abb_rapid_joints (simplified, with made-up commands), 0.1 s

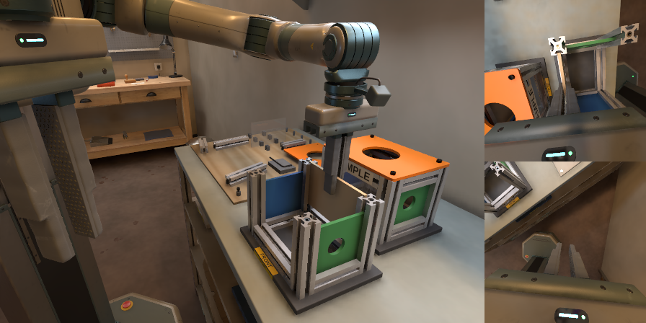R joints 75 57 -69 130 -91 102 -109, 467 -281 273, 0 0 -100, 0 -100 0, 20. L joints 75 22 -83 80 -103 89 9, 681 102 144, 0 0 -100, -75 -66 1, 5. Torso joints 865. Base. Camera 671 -416 422, -30 86 -41, 95 32 -3
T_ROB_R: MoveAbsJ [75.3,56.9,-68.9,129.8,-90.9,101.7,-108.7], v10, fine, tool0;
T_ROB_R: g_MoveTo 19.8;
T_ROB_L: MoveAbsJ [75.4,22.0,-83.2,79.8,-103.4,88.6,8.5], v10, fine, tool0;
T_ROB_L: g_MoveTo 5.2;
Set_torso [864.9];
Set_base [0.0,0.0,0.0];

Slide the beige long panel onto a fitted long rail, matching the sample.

T_ROB_R: MoveAbsJ [75.3,56.9,-68.9,129.9,-90.9,101.7,-108.7], v10, fine, tool0;
T_ROB_L: MoveAbsJ [73.9,21.7,-83.9,78.8,-104.7,87.1,8.1], v150, fine, tool0;
T_ROB_L: g_MoveTo 0.1;
